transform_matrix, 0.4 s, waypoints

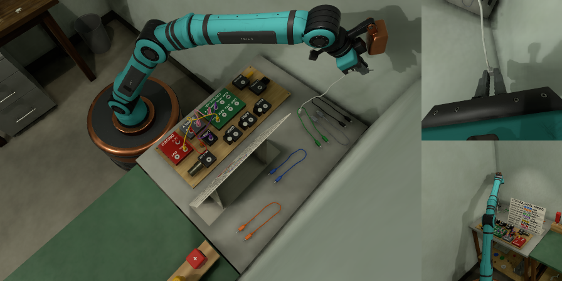R 836 669 361, 47 58 -66, -77 63 0, 11. Camera 1059 23 1019, -39 18 -90, 55 84 -7
matrix: -0.420 -0.774 0.473 0.836 -0.515 0.633 0.578 0.669 -0.747 -0.001 -0.665 0.361; gripper: 0.011

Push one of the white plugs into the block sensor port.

matrix: -0.441 -0.740 0.508 0.847 -0.485 0.672 0.559 0.670 -0.755 0.000 -0.656 0.365; gripper: 0.000
